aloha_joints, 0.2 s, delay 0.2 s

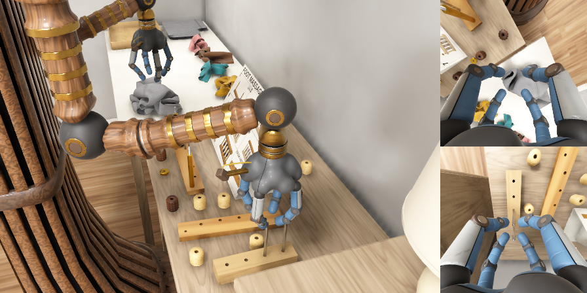R joints 24 -5 0 113 0 -108 -69, 459 -405 182, 0 0 -100, 71 71 0, 34, tips 0 -27 179, 27 0 179, 0 27 179, -27 0 179. L joints -10 -27 32 131 15 -108 -3, 307 406 214, 0 0 -100, -98 -21 0, 59, tips 0 39 179, 39 0 179, 0 -39 179, -39 0 179. Torso joints 626. Base. Camera 176 -1028 836, 22 80 -56, 96 -27 -2
[-0.170, -0.465, 0.560, 2.295, 0.254, -1.884, -0.047, 0.30, 0.000, 0.039, 0.179, 0.039, 0.000, 0.179, 0.000, -0.039, 0.179, -0.039, 0.000, 0.179, 0.415, -0.079, -0.003, 1.969, 0.001, -1.888, -1.198, 0.17, 0.000, -0.027, 0.179, 0.027, 0.000, 0.179, 0.000, 0.027, 0.179, -0.027, 0.000, 0.179, 0.626, 0.000, 0.000, 0.000]

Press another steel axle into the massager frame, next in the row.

[-0.170, -0.465, 0.560, 2.295, 0.254, -1.885, -0.047, 0.30, 0.000, 0.039, 0.180, 0.039, 0.000, 0.179, 0.000, -0.039, 0.178, -0.039, 0.000, 0.178, 0.410, -0.091, -0.004, 1.913, 0.001, -1.821, -1.183, 0.12, 0.000, -0.022, 0.179, 0.022, 0.000, 0.179, 0.000, 0.022, 0.179, -0.022, 0.000, 0.179, 0.626, 0.000, 0.000, 0.000]
